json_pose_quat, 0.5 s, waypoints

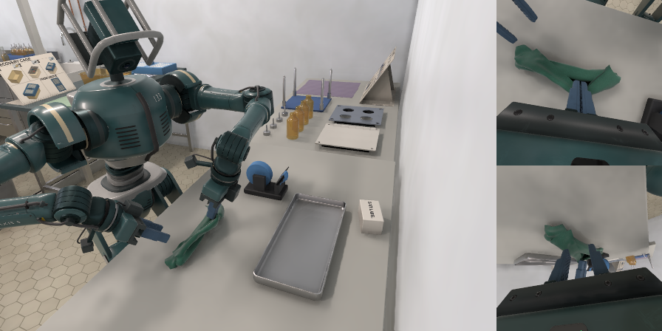R 376 -172 945, 23 68 -70, -96 26 -5, 35. L 423 -42 946, -34 -10 -93, -27 96 0, 2. Base. Camera 933 -485 1440, -57 67 -48, 77 63 -5
{"right": {"position": [0.376, -0.172, 0.945], "rotation": [0.324, -0.567, 0.726, 0.216], "gripper": 0.035}, "left": {"position": [0.423, -0.042, 0.946], "rotation": [0.179, 0.132, -0.975, 0.026], "gripper": 0.002}, "base": [0.000, 0.000, 0.000]}

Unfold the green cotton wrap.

{"right": {"position": [0.387, -0.181, 0.948], "rotation": [0.266, -0.643, 0.686, 0.212]}, "left": {"position": [0.439, -0.037, 0.935], "rotation": [0.244, 0.130, -0.960, 0.033], "gripper": 0.004}}
